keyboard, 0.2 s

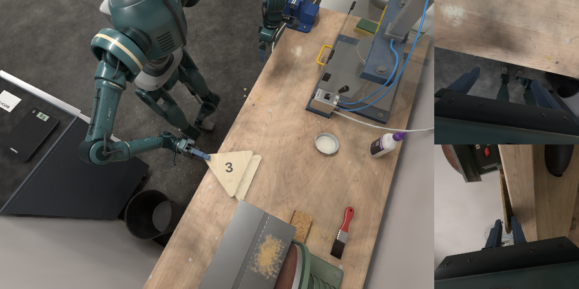R -113 855 266, 90 -1 -43, 1 100 0, 21. L 155 725 708, 0 100 0, -47 0 -88, 110. Camera 1752, -8 93 36, 100 8 0

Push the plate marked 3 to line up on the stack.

R> a9 f1 w4
